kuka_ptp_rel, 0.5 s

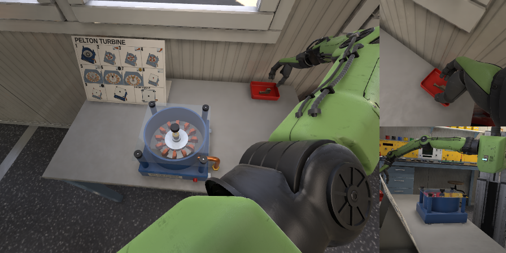R joints -59 97 42 43 130, 335 -724 129, 1 26 -97, 87 -48 -12, 46, tips 15 17 125, 24 77 126, 6 78 125, -10 40 66. Torso joints 654. Base. Head -37 57. Camera 105 -43 655, 43 -33 -84, -61 -80 0

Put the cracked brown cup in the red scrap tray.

PTP_REL {A1 -0.56, A2 -1.75, A3 -2.43, A4 15.11, A5 3.13}
GRIP(67.5)
SET_thumb({thumb_x -0.2, thumb_y -3.6, thumb_z 0.1})
SET_index({index_x 0.1, index_y 2.9, index_z 0.1})
SET_middle({middle_x 0.1, middle_y 3.1, middle_z 0.1})
